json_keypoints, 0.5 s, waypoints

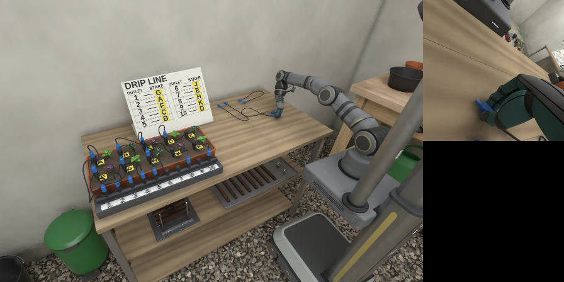R 550 53 844, 11 1 -99, -83 55 -9, 8, tips 13 29 104, 17 49 106, 4 50 105. Base. Camera -303 855 1544, 71 -32 -63, -41 -91 0
{"arm": {"points": [537.0, 51.3, 963.4, 561.9, 44.9, 845.3, 538.5, 60.3, 842.9], "thumb": [13.2, 28.8, 104.4], "index": [17.2, 49.1, 105.5], "middle": [3.5, 49.9, 105.4]}, "base": [0.0, 0.0, 0.000]}

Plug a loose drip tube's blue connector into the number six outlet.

{"arm": {"points": [529.3, 47.5, 1000.4, 556.3, 46.3, 883.0, 540.0, 57.6, 880.9], "thumb": [14.8, 44.7, 99.0], "index": [16.8, 38.6, 101.7], "middle": [4.0, 44.7, 103.4]}, "base": [0.1, -0.1, 0.000]}
